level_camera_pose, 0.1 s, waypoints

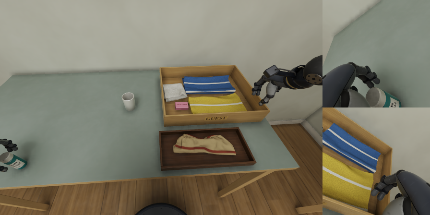R 387 383 390, -1 100 0, 11 0 99, 40, tips 15 20 124, 24 74 125, 7 75 125, -10 40 66, -21 39 59. L -565 506 195, 0 100 0, 32 0 -95, 62, tips 15 -9 125, 24 -86 126, 6 -85 125, -10 -40 66, -22 -39 59. Base. Head 0 49. Camera 577, 0 75 66, 100 0 0
R597596347499600500511500599040t500500500i500500500m500500500r500500500l500500500 L359626299500600500532500405062t500500500i500500500m500500500r500500500l500500500 B500500500 E500500

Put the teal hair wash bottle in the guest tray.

R597596347500600499510501599039t500501500i500499500m500500501r500500499l500499500 L358629299500600500531500405062i500501500m500501500r500499500 B500500501 E502499
